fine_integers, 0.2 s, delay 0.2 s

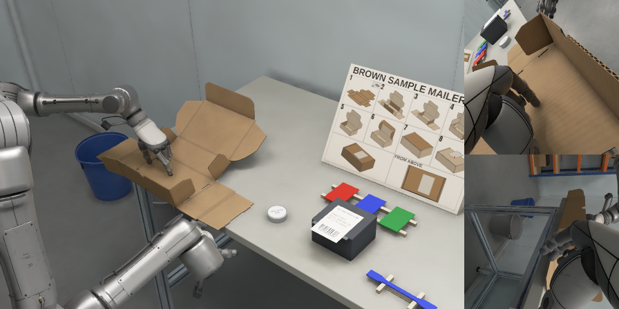R 466 -326 807, 77 5 -63, -4 100 3, 95, tips 10 -4 134, 25 107 136, 6 106 135, -11 107 132. L 592 44 817, 9 -1 -100, -3 100 -1, 55, tips 11 -1 133, 14 -99 135, 7 -47 79, -10 -44 70. Base. Camera -249 -1177 1846, 56 60 -57, 69 -72 -8
46606,-32553,80696,-305,22544,610,9452,960,-420,13414,2483,10678,13572,622,10625,13530,-1146,10690,13166,59158,4444,81702,-498,30545,-104,5511,1059,-137,13331,1431,-9869,13485,683,-4667,7933,-1040,-4369,7006,0,0,0

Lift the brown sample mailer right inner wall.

48099,-32625,75681,-303,22575,593,10370,838,-1058,13315,2486,11199,13470,640,11293,13531,-1148,11375,13166,58923,4610,80523,-461,30653,-63,5248,1099,-408,13375,1677,-9825,13577,685,-4669,7900,-1038,-4369,6973,3,0,1
